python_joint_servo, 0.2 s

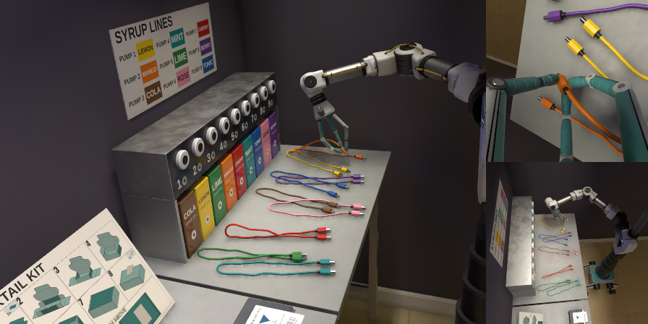R joints 103 52 -111 74 117 -101 39, 523 -419 945, -44 15 -89, 84 -28 -46, 12, tips 0 -20 198, 7 3 198, -9 4 198. Torso joints 361. Base. Camera 144 1255 1681, 40 -82 -41, -91 -39 -10
arm.servo_j([1.789, 0.904, -1.943, 1.295, 2.038, -1.766, 0.674])
arm.gripper.move(0.012)
arm.move_thumb(0.000, -0.020, 0.198)
arm.move_index(0.007, 0.003, 0.198)
arm.move_middle(-0.009, 0.004, 0.198)
torso.move(0.361)
base.move(0.000, 0.000, 0.000)

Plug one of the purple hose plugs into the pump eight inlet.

arm.servo_j([1.741, 0.824, -1.918, 1.213, 2.100, -1.701, 0.831])
arm.gripper.move(0.000)
arm.move_thumb(0.000, -0.008, 0.195)
arm.move_index(-0.009, -0.007, 0.191)
arm.move_middle(0.008, -0.005, 0.190)
